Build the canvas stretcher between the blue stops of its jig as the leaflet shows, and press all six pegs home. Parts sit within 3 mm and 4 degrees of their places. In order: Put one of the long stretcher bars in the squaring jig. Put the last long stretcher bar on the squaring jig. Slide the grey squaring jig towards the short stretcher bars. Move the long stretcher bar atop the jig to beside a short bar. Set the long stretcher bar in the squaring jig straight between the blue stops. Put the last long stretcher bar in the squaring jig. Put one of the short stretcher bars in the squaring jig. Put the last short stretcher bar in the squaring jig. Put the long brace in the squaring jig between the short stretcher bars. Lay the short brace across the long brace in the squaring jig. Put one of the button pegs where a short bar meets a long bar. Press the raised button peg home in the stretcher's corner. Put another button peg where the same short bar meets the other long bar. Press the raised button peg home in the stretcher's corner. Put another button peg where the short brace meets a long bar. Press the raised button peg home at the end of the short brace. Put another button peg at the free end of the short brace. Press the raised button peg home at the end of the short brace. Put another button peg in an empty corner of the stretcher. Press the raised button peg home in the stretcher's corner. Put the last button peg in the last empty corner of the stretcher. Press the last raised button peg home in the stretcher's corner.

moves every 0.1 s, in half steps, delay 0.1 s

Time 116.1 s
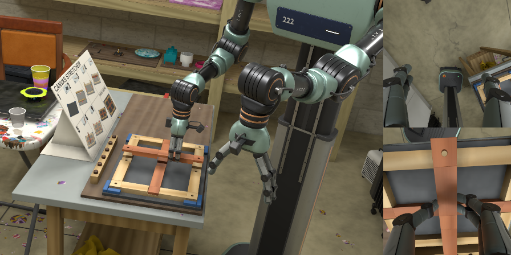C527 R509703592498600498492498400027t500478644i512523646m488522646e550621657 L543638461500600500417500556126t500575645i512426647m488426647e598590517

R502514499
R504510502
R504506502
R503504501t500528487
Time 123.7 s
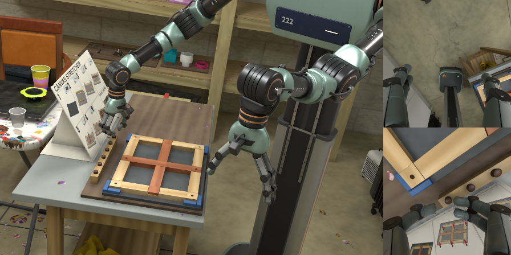C527 R451707629500600500444500417025t500475630i512518631m488518631e509604662 L543638461500600500417500556126t500575645i512426647m488426647e598590517

hold
Rt500500499i500499499m500499499
Rt500503497i500496498m500496498
R503496501t500501500i500499500m500499500
Rt500504499i500497499m500497499
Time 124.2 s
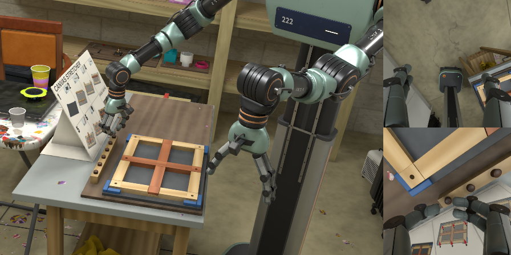C527 R452707629500600500444500417017t500481628i512515630m488516630e509604662 L543638461500600500417500556126t500575645i512426647m488426647e598590517

R503496501t500501501i500502501m500502501
Rt500500501
hold
R504500502
R504510502
R503520501
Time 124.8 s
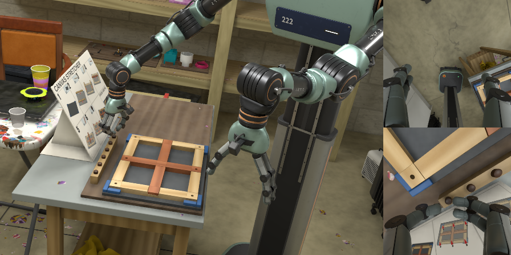C527 R452708629500600500444500417018t500482629i512517630m488517630e510605661 L543638461500600500417500556126t500575645i512426647m488426647e598590517

R504524500
R503520501t500505500i500496500m500496500
R503512501
R503504501t500505500i500495500m500495500
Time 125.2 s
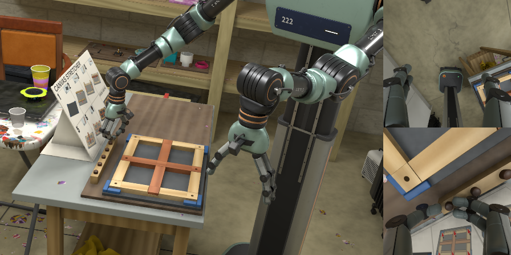C527 R452713629500600500444500417013t500485629i512515630m488515630e510607657 L543638461500600500417500556126t500575645i512426647m488426647e598590517

Rt500504500i500495500m500495500
Rm500495500
Rt500503500i500496500m500498500
Rt500499500i500500501m500499500
